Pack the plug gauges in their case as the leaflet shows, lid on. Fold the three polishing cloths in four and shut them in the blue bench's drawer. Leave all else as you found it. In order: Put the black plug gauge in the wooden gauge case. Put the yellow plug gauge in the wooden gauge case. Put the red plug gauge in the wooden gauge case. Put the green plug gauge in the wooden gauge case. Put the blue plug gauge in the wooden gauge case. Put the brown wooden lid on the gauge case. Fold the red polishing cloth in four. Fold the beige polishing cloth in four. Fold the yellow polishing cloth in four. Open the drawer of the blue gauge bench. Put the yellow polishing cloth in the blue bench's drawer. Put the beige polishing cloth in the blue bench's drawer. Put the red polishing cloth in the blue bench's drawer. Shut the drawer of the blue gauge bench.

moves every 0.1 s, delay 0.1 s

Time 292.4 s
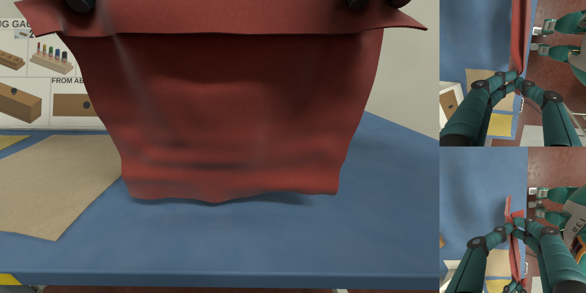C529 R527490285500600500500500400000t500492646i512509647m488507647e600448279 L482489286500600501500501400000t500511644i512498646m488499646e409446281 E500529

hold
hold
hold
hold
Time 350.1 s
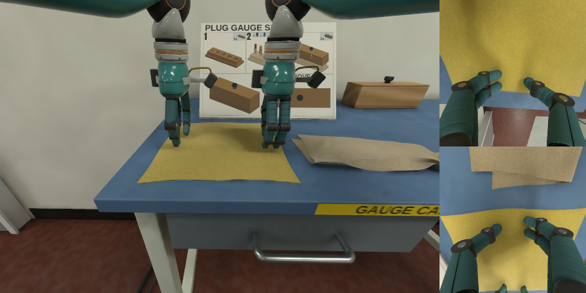C529 R529541334501600500499500400036t500473645i512526647m488527647e587479286 L481539338500600501499501400036t500527645i512474646m488474646e425476289 E500529

R500501500 L500502500
R500503500 L500503500
R500504500 L500503500
R500504500 L500503500
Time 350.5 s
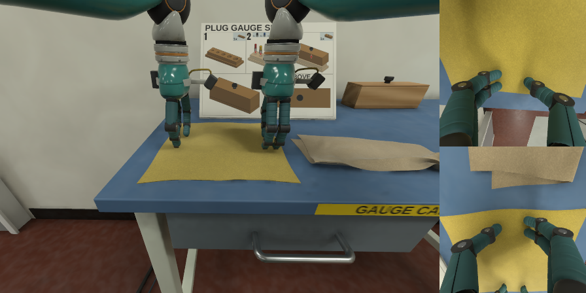C529 R529542334501600500499500400036t500473645i512526647m488527647e587480286 L481540338500600501499501400036t500527645i512474646m488474646e425477289 E500529

R500503500 L500503500
R500504500 L500504500
L500505500
hold
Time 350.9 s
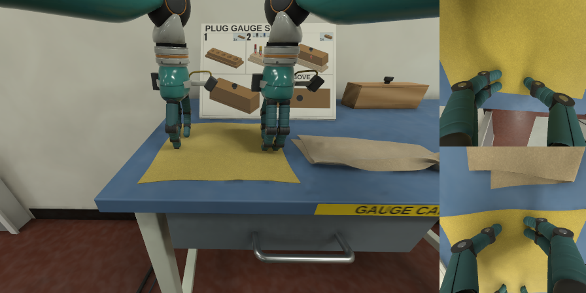C528 R529542334501600500499500400036t500473645i512525646m488526646e586480286 L482541338500600502499502400036t500527645i512474646m488474646e425477289 E500529

Lt500500501
Ri500501501
hold
Lt500501501i500500501
Rt500504500i500497501m500497501 Lt500497500i500504500m500504500
Ri500496500m500496500 L500504500t500495500
Rt500504500m500496500 Li500505500m500505500
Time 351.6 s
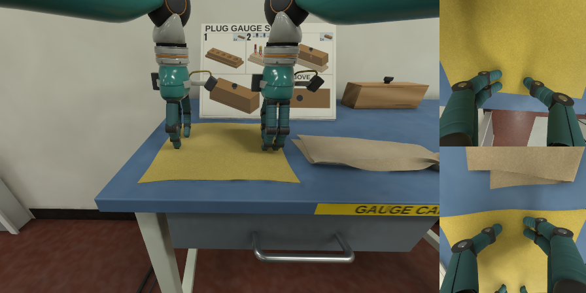C528 R529542334501600500499500400031t500475645i512524646m488524646e586480287 L482541338500600501499501400032t500525645i512476646m488476646e425477289 E500529

R500503501t500504500i500496500m500495500 L499503500t500496500i500504500m500505500
R501502501t500504500 Lt500496500i500504500
R501502501t500504501i500497501m500496501 Lt500496500i500504500m500505500
Rt500504500i500497500m500496500 Lt500496500i500504500m500505500
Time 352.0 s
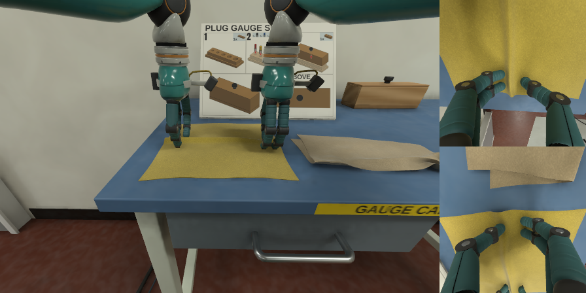C528 R529542334501600500499500400023t500480645i512520646m488520646e586480286 L482541338500600501499501400023t500520645i512480646m488481646e425477289 E500529

Rt500505500i500496500m500496500 Lt500496500
Rt500506499i500496500m500495500 Li500504500m500505500
R500503500t500505500i500496501 Lt500497501i500503501m500505500
R500504500t500505500i500496500m500496500 Lt500497501i500503501
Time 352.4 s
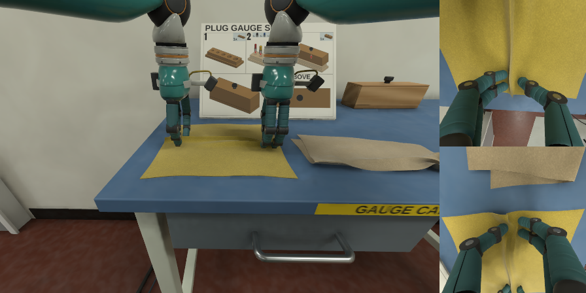C529 R529542334501600500499500400013t500485645i512515646m488515646e586480286 L482541338500600501499501400014t500516645i512484646m488486646e425477289 E500529

Rt500504500i500496500m500496500 L500504500t500496500i500504500m500505500
Rt500505500i500496500m500496500 Lt500495500i500505500m500505500
Rt500504500m500496500 Lt500495500m500505500
Rt500504501i500497501m500496501 Li500504500m500505500
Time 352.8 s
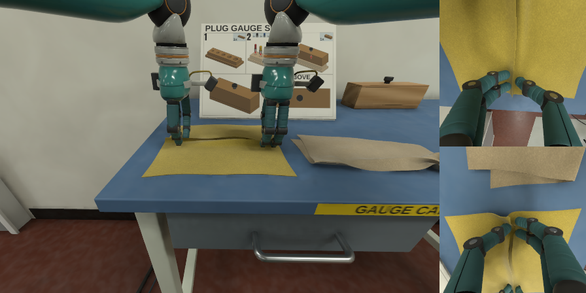C528 R529542334500600501499501400003t500490645i512511646m488511646e586480286 L482541338500600502499502400005t500512645i512489646m488491647e425477289 E500529

Rt500504501i500497501m500496501 Lt500496500i500504500m500505500
Rt500505500i500496501m500496500 Lt500495500i500504500m500506500
Rt500506499i500495500m500494499 L499504501t500495500i500505500m500506500
Rt500502499i500495500m500494499 Lt500499499i500505500m500506499
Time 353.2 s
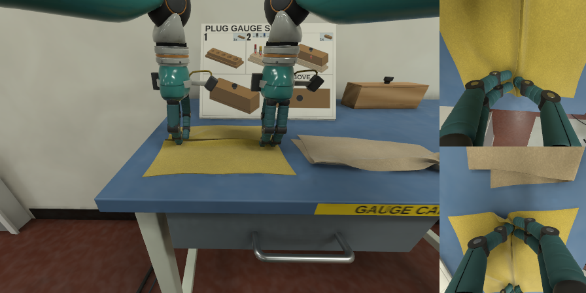C528 R529542334500600501499501400000t500493646i512508647m488508647e586480286 L482540338500600502499502400000t500510647i512492647m488494648e425477289 E500529

R501504501i500494500m500493499 Lt500499499i500506500m500502499
Rt500507497i500496498m500495498 Li500507500
R501504501t500516493i500491495m500490495 L499504499i500507499
Rt500523488i500485492m500484492 Lt500493497i500504498m500507497
R501503500t500524487i500483492m500483491 Lt500485493i500509495m500513494
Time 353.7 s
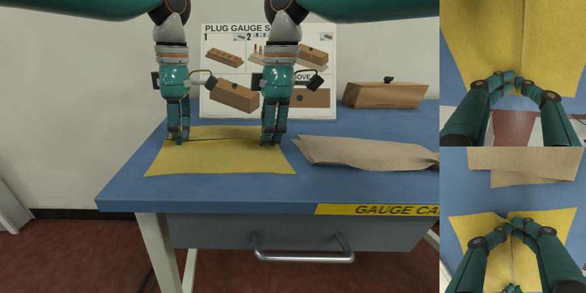C528 R529542334500600501499501400000t500494646i512507647m488507647e586480286 L482540338500600502499502400000t500512646i512496647m488494648e425477289 E500529

Rt500523487m500483491 Lt500478489i500514492m500519491
L499503500t500477487i500516491m500519490
R501504500 Lt500477488
L499504500
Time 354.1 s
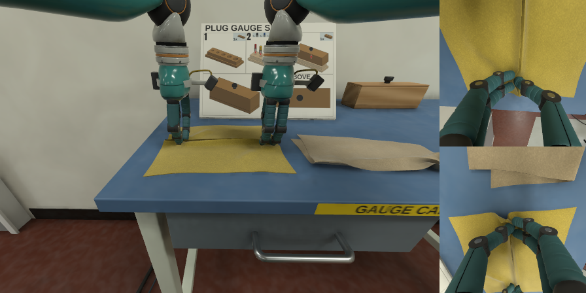C529 R529542334500600501499501400000t500494646i512507647m488506647e586480286 L482540338500600502499502400000t500510646i512496646m488497647e425477289 E500529

hold
hold
R501505500 L498505500
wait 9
R501504500
hold
L499504500
hold
R501505500
hold
hold
R501501500 L498501500
R501497500 L499497500
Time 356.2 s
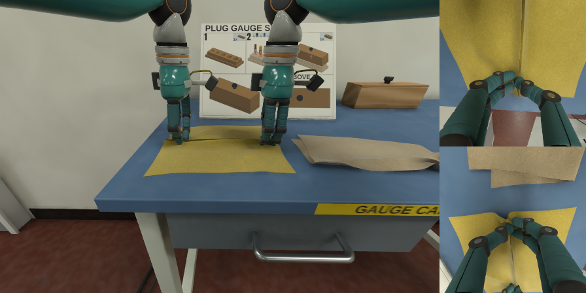C528 R529542334500600501499501400000t500494646i512507647m488506646e586480286 L482540338500600502499502400000t500510646i512495646m488497647e425477289 E500529

R500491500 L499491500
R500486500 L500486500
R500482500499500501500 L500482500
R500481500 L500482500
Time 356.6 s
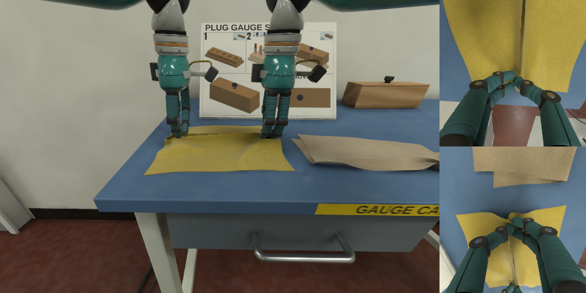C529 R529536334500600500499500400000t500495646i512507647m488505646e587477287 L482534338500600502499502400000t500510645i512495646m488497647e425474289 E500529

R500483500 L501483500
R499485500 L501485500
R499488500 L500488500
R500492500 L500492500
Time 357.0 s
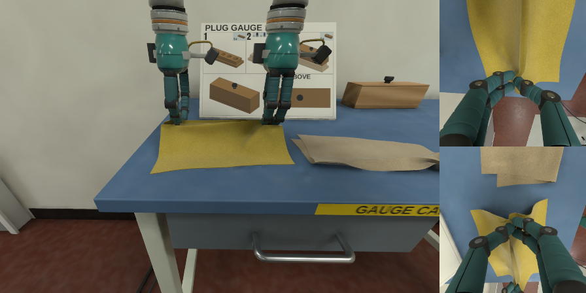C529 R528529334500600500499500400000t500495646i512507647m488505646e587474287 L482527338500600502499502400000t500509645i512496646m488497647e425471289 E500529

R500497499 L500497500
hold
hold
hold
L500500500
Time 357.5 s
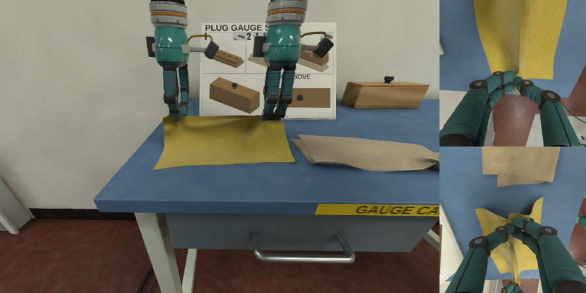C529 R528528334500600500499500400000t500495646i512507647m488505646e587474287 L482526338500600501499501400000t500509645i512496646m488497647e425470289 E500529

hold
hold
R500502500
hold
hold
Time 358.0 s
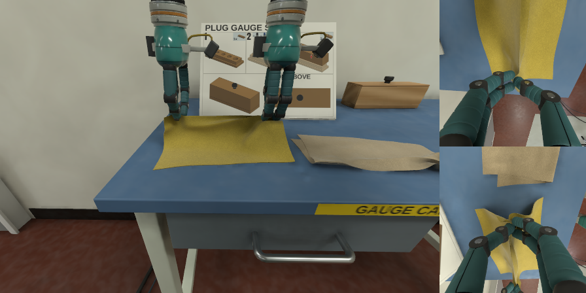C529 R528528334500600500499500400000t500495646i512507647m488505646e587474287 L482526338500600501499501400000t500509645i512496646m488497647e425470289 E500529

hold
R500496500 L500497500
R500491500 L500492500
R500485500 L500486500
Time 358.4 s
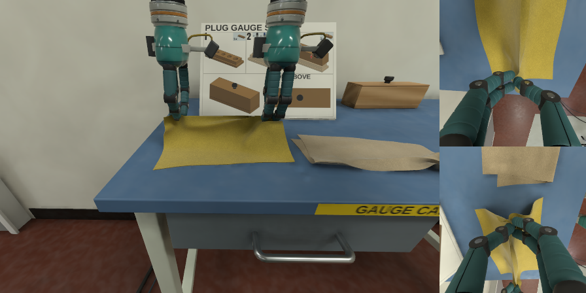C529 R528527334500600500499500400000t500495646i512507647m488505646e587473287 L482525338500600501499501400000t500509645i512496646m488497647e425470289 E500529

R499482500 L501483500
R499479500 L501479500
R500477500 L500478500
R500477500500499499500 L500478500
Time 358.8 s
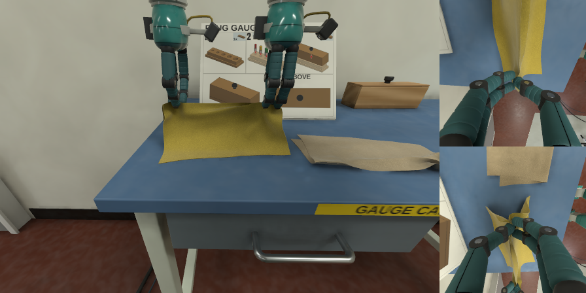C529 R528519334500600500499500400000t500495646i512507647m488505646e586468288 L482517338500600501499501400000t500509645i512496646m488497647e425465289 E500529

R500480500 L501481500
R499485499 L501485500499499500500e502489500
R500490500 L500490500
R500495500 L500495500500500500500
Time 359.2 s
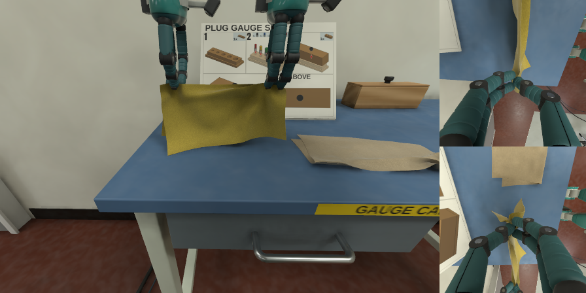C529 R528511334500600500500500400000t500495646i512507647m488505646e585465288 L483509338500600501499501400000t500509645i512496646m488497647e426461290 E500529

hold
hold
R500500500
hold
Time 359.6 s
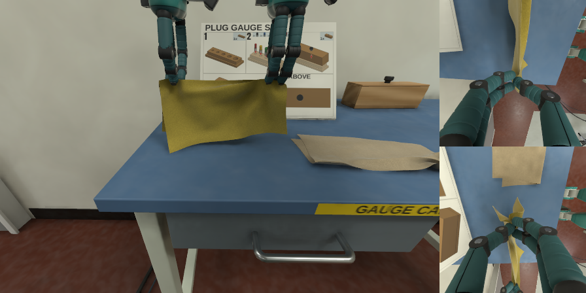C529 R528510334500600500499500400000t500495646i512507647m488505646e585465288 L483508338500600501499501400000t500509645i512497646m488497647e426461289 E500529

hold
hold
R500499500
hold
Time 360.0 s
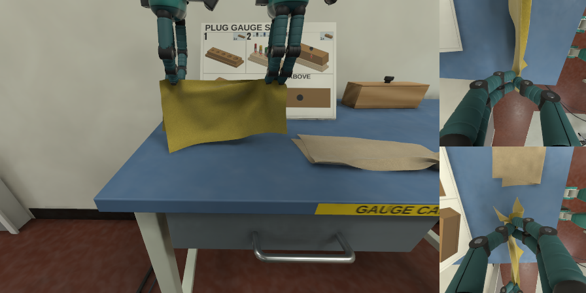C529 R528510334500600500499500400000t500495646i512507647m488505646e585464288 L483509338500600501499501400000t500509645i512497646m488497647e426461289 E500529

hold
hold
hold
hold
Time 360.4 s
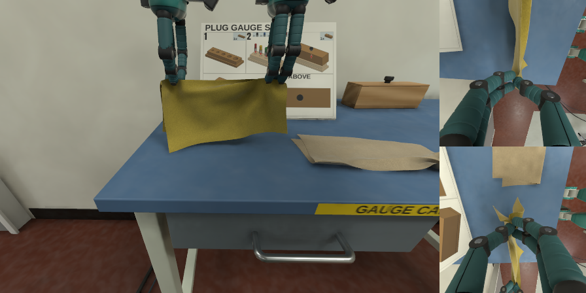C529 R528510334500600500499500400000t500495646i512507647m488505646e585464288 L483509338500600501499501400000t500509645i512497646m488497647e426461289 E500529

hold
hold
hold
hold
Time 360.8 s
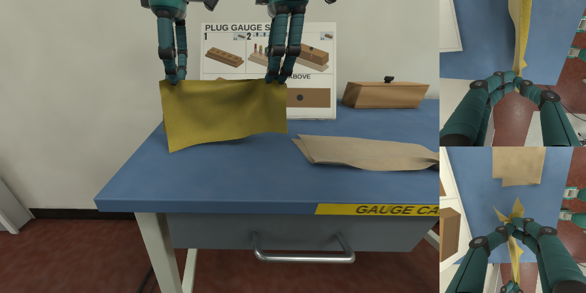C529 R528510334500600500499500400000t500495646i512507647m488505646e585464288 L483509338500600501499501400000t500509645i512497646m488497647e426461289 E500529

hold
hold
hold
hold
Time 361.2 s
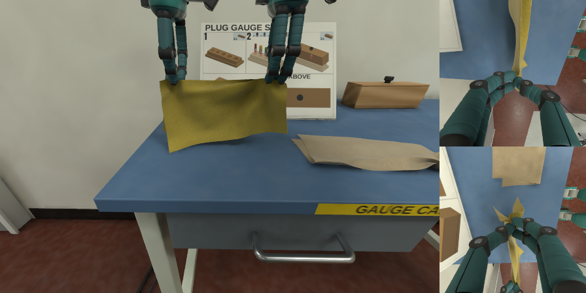C529 R528510334500600500499500400000t500495646i512507647m488505646e585464288 L483509338500600501499501400000t500509645i512497646m488497647e426461289 E500529

hold
hold
hold
hold
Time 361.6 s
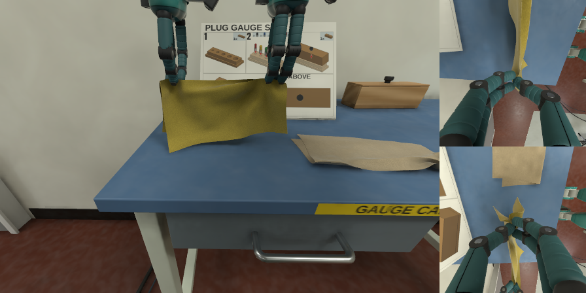C529 R528510334500600500499500400000t500495646i512507647m488505646e585464288 L483509338500600501499501400000t500509645i512497646m488497647e426461289 E500529

hold
hold
hold
hold
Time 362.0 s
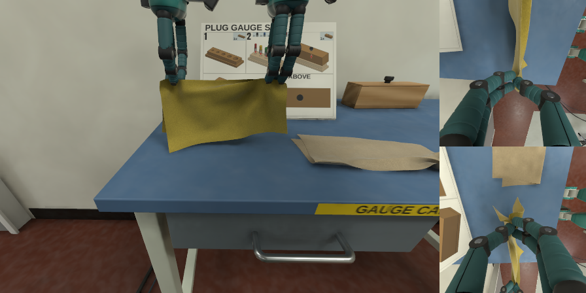C529 R528510334500600500499500400000t500495646i512507647m488505646e585464288 L483509338500600501499501400000t500509645i512497646m488497647e426461289 E500529

hold
hold
hold
hold
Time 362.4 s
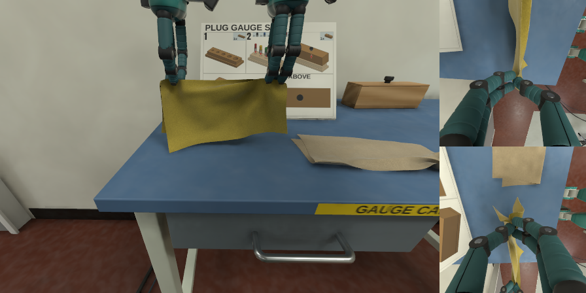C529 R528510334500600500499500400000t500495646i512507647m488505646e585464288 L483509338500600501499501400000t500509645i512497646m488497647e426461289 E500529

hold
hold
hold
hold
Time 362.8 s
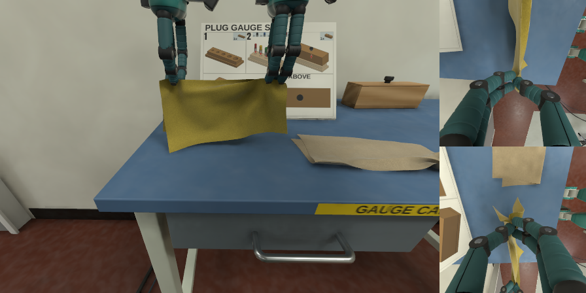C529 R528510334500600500499500400000t500495646i512507647m488505646e585464288 L483509338500600501499501400000t500509645i512497646m488497647e426461289 E500529

hold
hold
hold
hold
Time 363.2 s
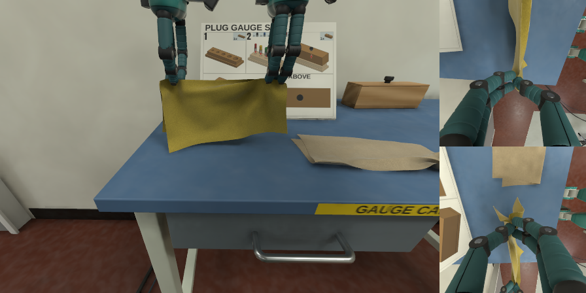C529 R528510334500600500499500400000t500495646i512507647m488505646e585464288 L483509338500600501499501400000t500509645i512497646m488497647e426461289 E500529

hold
hold
hold
hold
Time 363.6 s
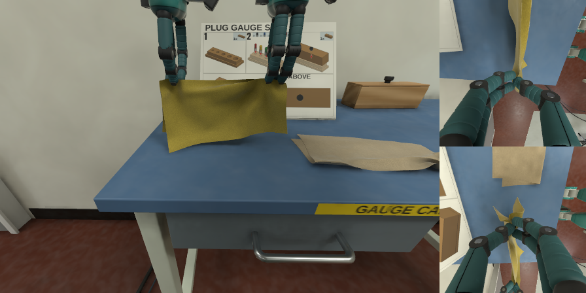C529 R528510334500600500499500400000t500495646i512507647m488505646e585464288 L483509338500600501499501400000t500509645i512497646m488496647e426461289 E500529

hold
hold
hold
hold
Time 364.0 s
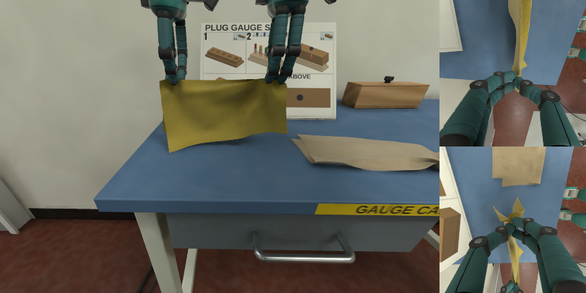C529 R528510334500600500499500400000t500495646i512507647m488505646e585464288 L483509338500600501499501400000t500509645i512497646m488496647e426461289 E500529

hold
hold
hold
hold
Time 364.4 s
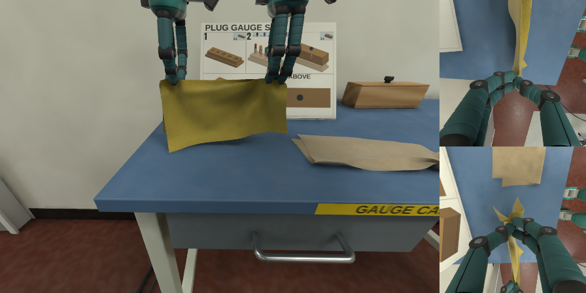C529 R528510334500600500499500400000t500495646i512507647m488505646e585464288 L483509338500600501499501400000t500509645i512497646m488496647e426461289 E500529

hold
hold
hold
hold
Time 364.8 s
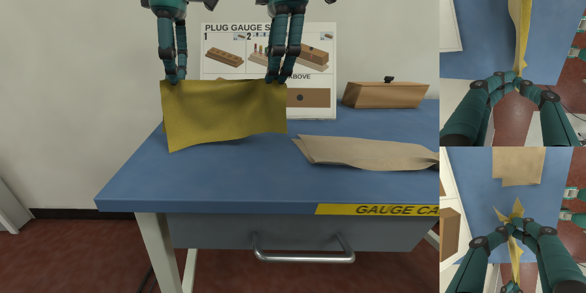C529 R528510334500600500499500400000t500495646i512507647m488505646e585464288 L483509338500600501499501400000t500509645i512497645m488496647e426461289 E500529

hold
hold
hold
hold
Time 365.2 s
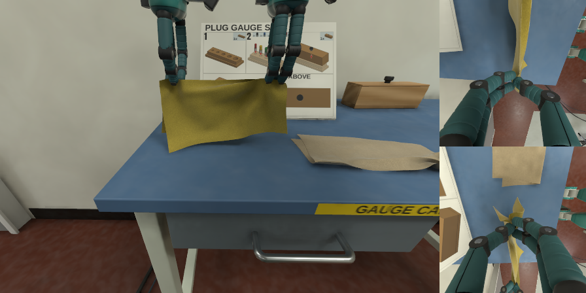C529 R528510334500600500499500400000t500495646i512507647m488505646e585464288 L483509338500600501499501400000t500509645i512497645m488496647e426461289 E500529

hold
Li500514493
hold
hold
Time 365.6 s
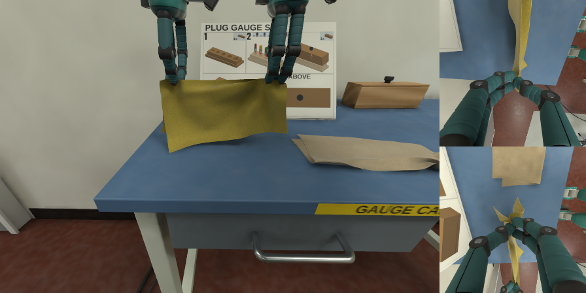C529 R528510334500600500499500400000t500495646i512507647m488505646e585464288 L483509338500600501499501400000t500509645i512497645m488496647e426461289 E500529

hold
hold
hold
hold
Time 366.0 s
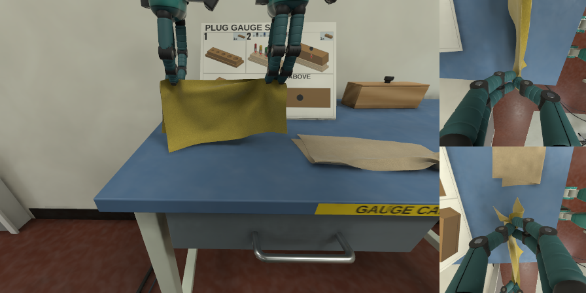C529 R528510334500600500499500400000t500495646i512507647m488505646e585464288 L483509338500600501499501400000t500509645i512497645m488496647e426461289 E500529

hold
hold
hold
hold
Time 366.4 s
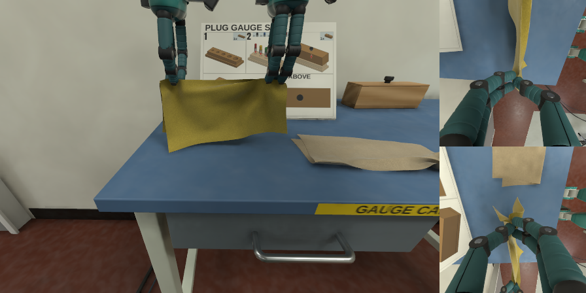C529 R528510334500600500499500400000t500495646i512507647m488505646e585464288 L483509338500600501499501400000t500509645i512497645m488496647e426461289 E500529

hold
hold
hold
hold
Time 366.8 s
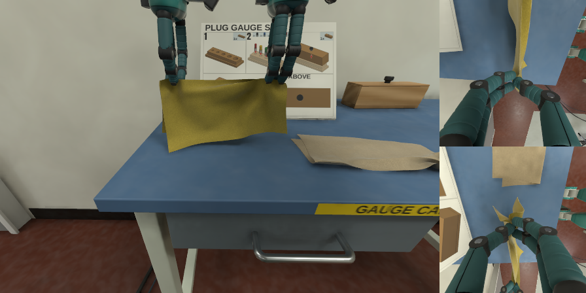C529 R528510334500600500499500400000t500495646i512507647m488505646e585464288 L483509338500600501499501400000t500509645i512497645m488496647e426461289 E500529

hold
hold
hold
hold
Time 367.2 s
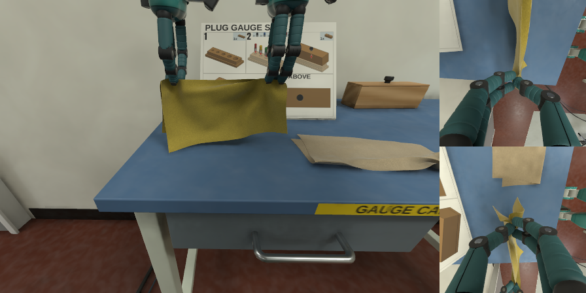C529 R528510334500600500499500400000t500495646i512507647m488505646e585464288 L483509338500600501499501400000t500509645i512497645m488497647e426461289 E500529

hold
hold
hold
hold
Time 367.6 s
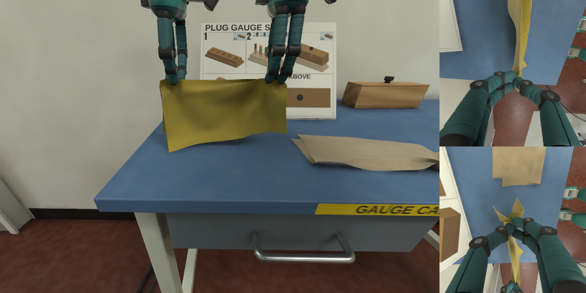C529 R528510334500600500499500400000t500495646i512507647m488505646e585464288 L483509338500600501499501400000t500509645i512497645m488497647e426461289 E500529

hold
hold
hold
hold
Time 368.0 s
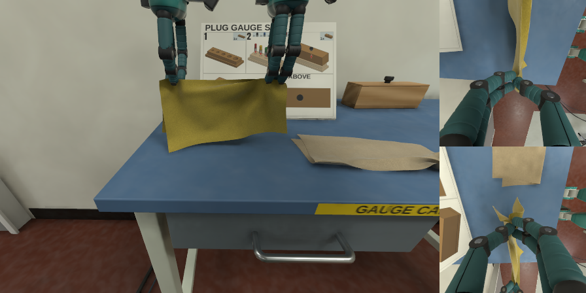C529 R528510334500600500499500400000t500495646i512507647m488505646e585464288 L483509338500600501499501400000t500509645i512497645m488497647e426461289 E500529

hold
hold
hold
R500500502503500500500 L500500502502500500500
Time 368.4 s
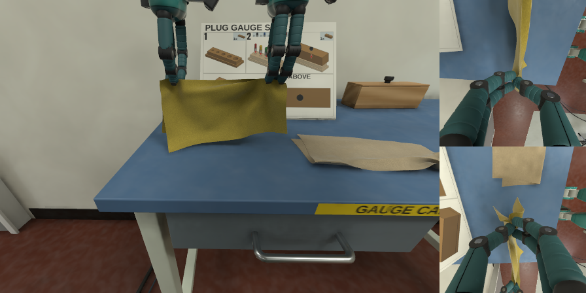C529 R528510334500600500499500400000t500495646i512507647m488505646e585464288 L483509338500600501499501400000t500509645i512497645m488497647e426461289 E500529

R500500504505500500500 L500500503505500500500
R501500506508500500500 L500500504508500500500
R501500507510500500500e510497497 L500499505511500500500
R500500508512500500500e511497496 L500499505513501499500
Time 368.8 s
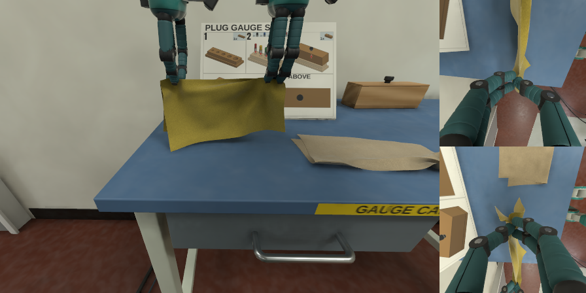C529 R528510337500599511499511401000t500495646i512507647m488505646e588464287 L483508340500599512499512401000t500509645i512497645m488497647e423461289 E500529

R500500509514500500500 L500500506514501499500
R500500508514500500500 L500500506514500500500
R500501507514500501500 L500501506514500500500
R501501507514500501500 L500501505514501500500
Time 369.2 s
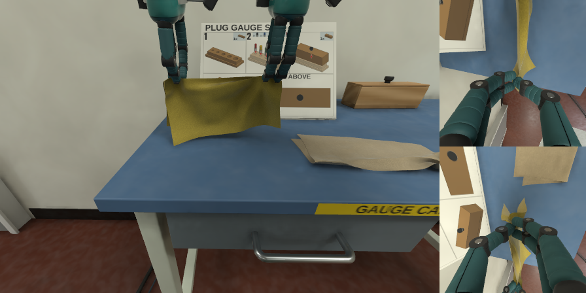C529 R528510341500595531499531405000t500495646i512507647m488504646e592464285 L483508343500594533499533406000t500509645i512498645m488497647e418461287 E500529

R501502507514500500500 L500500505514500500500
R500501506514501500500 L500500504514500499500
R500501505514501500500 L500501504514501499500
R500502504514500500500 L500502503514501500500e492502496
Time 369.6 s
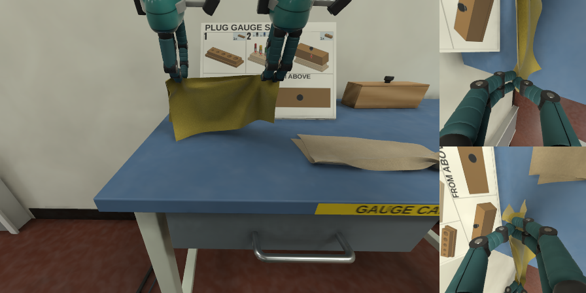C529 R528510344500586551499551414000t500495646i512507647m488504646e596466284 L483508345501585552499552415000t500509645i512498645m488497647e413463286 E500529

R501503503514500500500 L501502503514500500500
R501505503515500500500m500486493 L501503503515500500500
R500510502514500499500 L500508502514501500500
R500509501512500499500 L500509500512501499500
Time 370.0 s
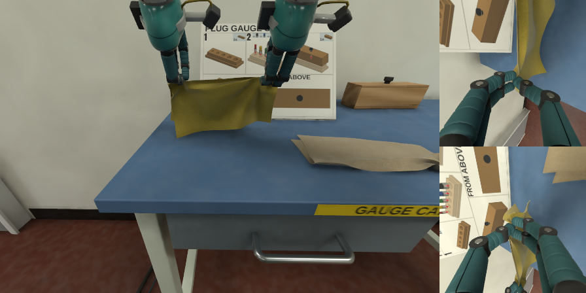C529 R528512346500573568499568427000t500495646i512507647m488504645e599470282 L483510347501573569499569427000t500509645i512498645m488497647e411466284 E500529

R500511497509500500500 L500511497510500499500
R500513489505500500500 L500513489
R500514482502500500500 L501514482502500500500
R500512482 L500512482e497505499
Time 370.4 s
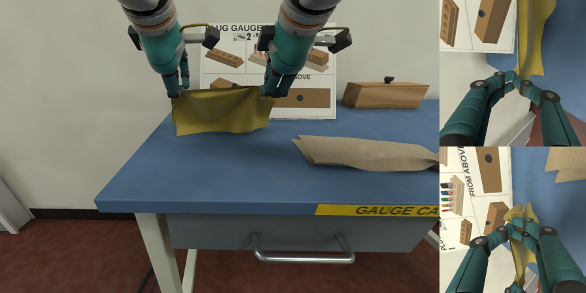C529 R528517341500567574499574433000t500495646i512507647m488503645e601475281 L483515343501566575500575434000t500509645i512498645m488497647e409471283 E500529

R500511485 L500510485
R500506492 L500505491
hold
hold
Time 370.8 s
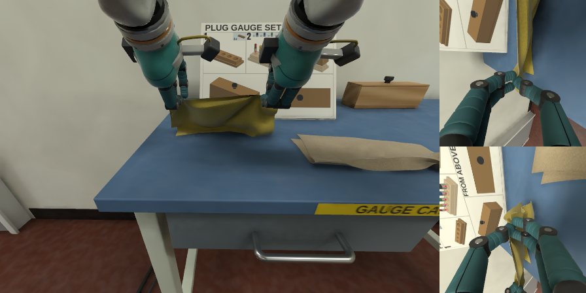C529 R528520338500567575499575433000t500495646i512507647m488502645e602476280 L483518339501566575500575434000t500509645i512498645m488497647e409472283 E500529

hold
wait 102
R500500497 L500498498
R500500493 L499496495
R500500490 L499493491
